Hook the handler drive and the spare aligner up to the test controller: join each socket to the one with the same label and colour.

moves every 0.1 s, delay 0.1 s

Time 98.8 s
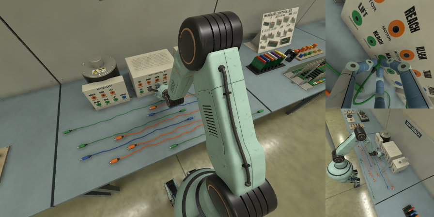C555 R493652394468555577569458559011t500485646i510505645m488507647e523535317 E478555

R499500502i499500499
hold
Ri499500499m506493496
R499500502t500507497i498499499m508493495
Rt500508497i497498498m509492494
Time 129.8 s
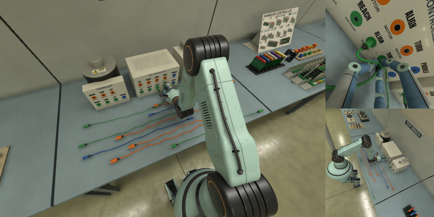C555 R505654399463525590575452544008t500488646i510505646m488506647e529553332 E478555

R497498508
hold
hold
hold
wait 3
R499499501
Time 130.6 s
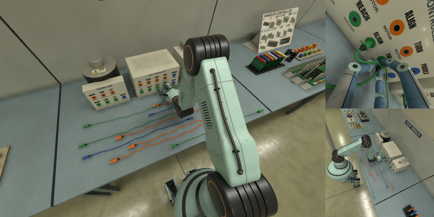C555 R505654400463525590575452545008t500488646i510505646m488505647e529552332 E478555

R500499498t500515492i481489488m520489487
R501499498t500505498i493496497m507496497
R501499498t500499500i501500500m499500500
Rt500497500i502501499m497501500
R501500497t500495499i504502499m496502499
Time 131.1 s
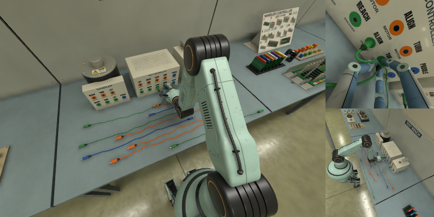C555 R505654399463525590575451544011t500487647i511506647m487506648e529552332 E478555

R503500492t500491499i509506499m493505499
R505500488t500493500i507505500m494504499
R503500492m497503499
Rm499501500
R500500500
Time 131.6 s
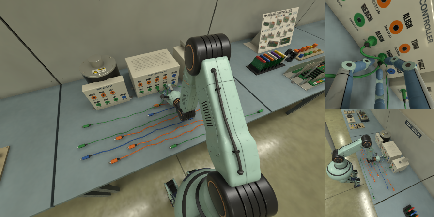C555 R507654396463524590575451544028t500478646i518511646m480511646e529552332 E478555

hold
R501499498499500500500t500501500m501500500
R504498489497499499500
R508496479494499498500
R511495472490500496500
R511493469488499495500
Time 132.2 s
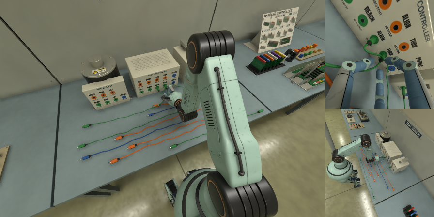C555 R509653391463529588574453547028t500478646i519511646m481511647e531548329 E478555

R508493474491492495500
R504494481494486496500
R501494486495483497500
R498493487496482497500
R495493487496481496500
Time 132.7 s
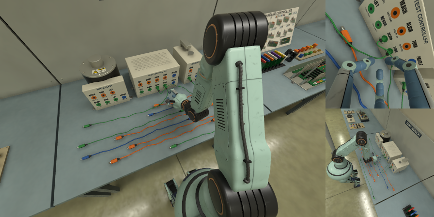C555 R512650378452545576561455565028t500478646i519511646m481511647e539536321 E478555

R492493488496481496500
R491494489496481497500
R491495490496481497500
R491496491496482497500
R491497491496482497500
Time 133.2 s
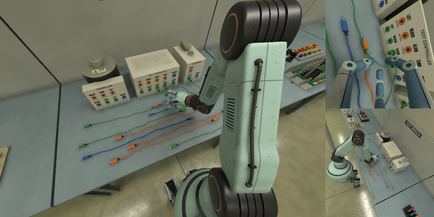C555 R507647370433553552532457584028t500478646i519511646m481511647e545530316 E478555

R491499492497482497500
R490500493499481498500
R490502494499481500500
R491504494499481500500
R491505493500482500500
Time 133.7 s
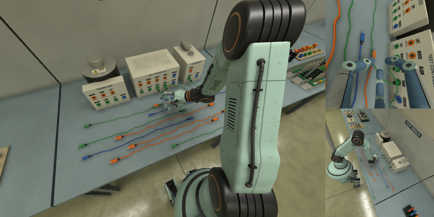C555 R502647365422558525500460591028t500478646i519511646m481511647e546530317 E478555

R490506492500482501500
R489507493500482501500
R489509495500482500500
R489511495500481500500
R489512494500481500500
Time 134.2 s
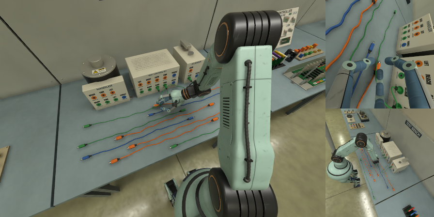C555 R496650361418557497469459586028t500478646i519511646m481511647e544537323 E478555

R489513494500482500500
R489513495500483500500
R491511496500486500500
R493509498500490500500
hold
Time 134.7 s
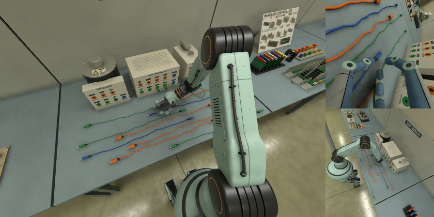C555 R491657357423557471443459571028t500478646i519511646m481511647e539547330 E478555

R499501499500499500500
hold
R500500500
hold
hold
R491503495500502500500
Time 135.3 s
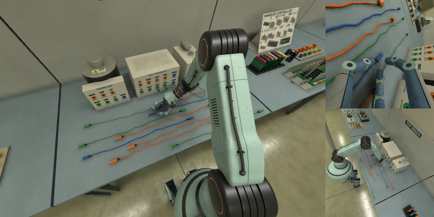C555 R490658357425557468440459569028t500478646i519511646m481511647e538548331 E478555

R482506491500503500500
R483507492
R489506496500501500500
R495504498500501500500
R499503500
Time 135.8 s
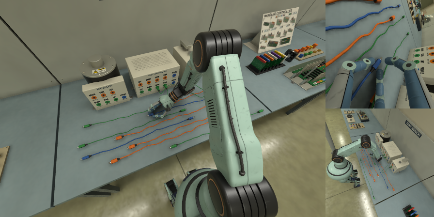C555 R483661354424557470442460571028t500478646i519511646m481511647e535549331 E478555

R500503500
R500503500
hold
Rt500499500
R500501501
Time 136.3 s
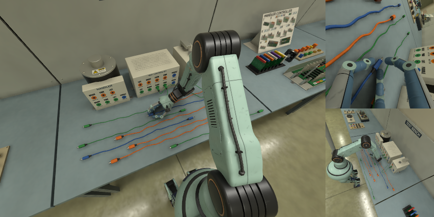C555 R483662354424557471442459571027t500479646i519511646m481511647e534549331 E478555

hold
Rt500498501m499500500
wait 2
R500502500t500509500i491494500m509495500
R500503500t500502500i497498499m503498499
R500503501t500503499i496497498m504497498
Rt500503499i496498498m504497498
hold
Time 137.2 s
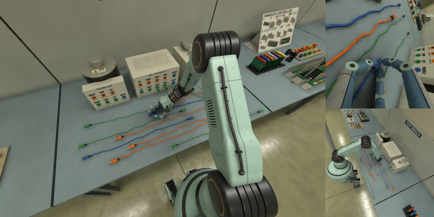C555 R483663354424557471442460571017t500483646i514508646m486508646e534550331 E478555

hold
hold
hold
hold
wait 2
R499492500t500502499i499499500m503498499
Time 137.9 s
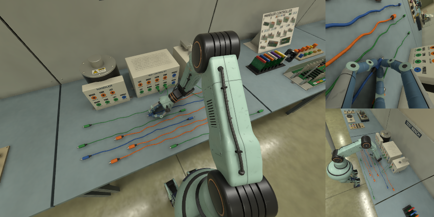C555 R483663354424557471442460571012t500485646i511506645m487508646e535550331 E478555

R500484500500501500500
R502481500500505500500
R506482502500510500500
R511484505500513500500
R515487507500514501500
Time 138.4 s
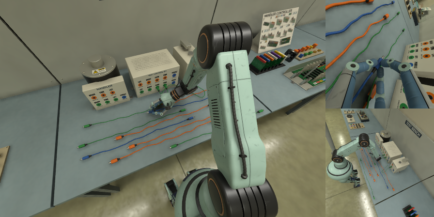C555 R485654355421558479450460577011t500485646i510506645m488508646e536543327 E478555

R519489510501515501500
R521491512501515500500
R522493512500514500500
R522495511500514500500
R520497511500515499500
